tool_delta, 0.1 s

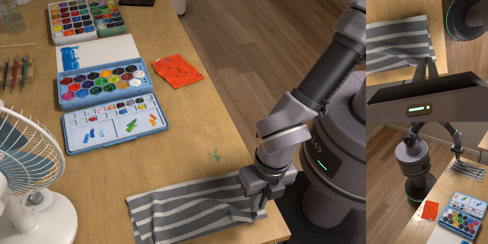R 171 683 365, 0 100 0, 95 0 31, 9. Camera 1480, 0 74 68, 100 0 0

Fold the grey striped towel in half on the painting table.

R500500500500500500499
